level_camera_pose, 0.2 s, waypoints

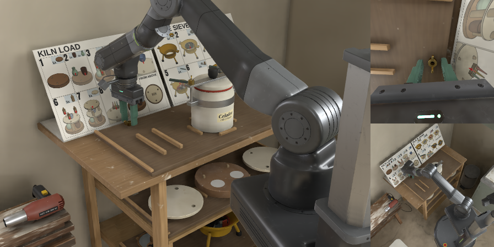R -192 621 1354, 0 100 -1, -73 0 69, 38. Base. Camera 1473, 0 43 90, 100 1 0
R452655589500600499427500569038 B500500500

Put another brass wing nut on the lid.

R452657589500600500427500568038 B501500500
